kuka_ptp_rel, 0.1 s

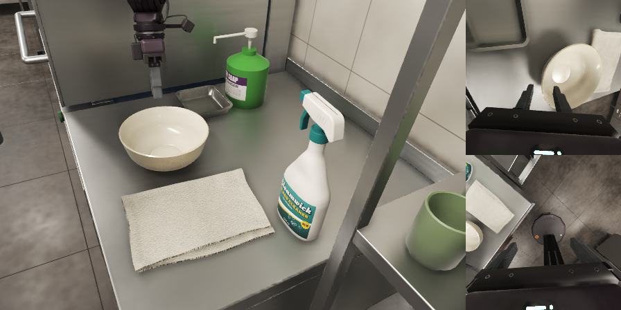R joints 152 8 -104 113 -55 53 -155, 303 55 360, 0 0 -100, 0 -100 0, 110. L joints 25 126 -81 98 -27 42 -63, 189 614 118, 17 -25 -95, 52 -79 31, 40. Torso joints 814. Camera 566 -62 547, -20 75 -63, 95 30 6

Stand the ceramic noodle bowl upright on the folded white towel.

L: PTP_REL {A1 0.14, A2 -1.46, A3 -0.64, A4 -0.14, A5 0.71, A6 -1.32, A7 0.35}
